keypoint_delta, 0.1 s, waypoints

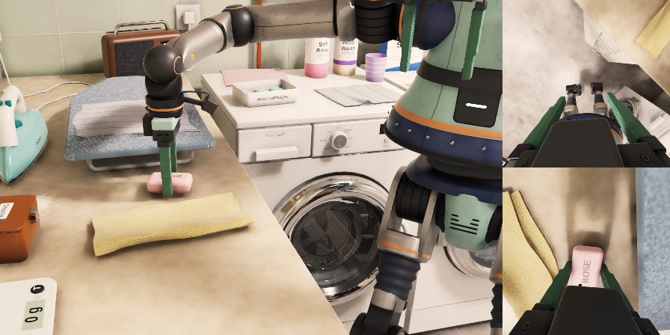R -151 452 987, 1 100 -1, 2 1 100, 52. L 277 191 836, 0 100 0, -86 0 50, 80. Camera 472, 0 39 92, 100 -1 0

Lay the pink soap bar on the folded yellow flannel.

R501480500498500505498500494 L500500500
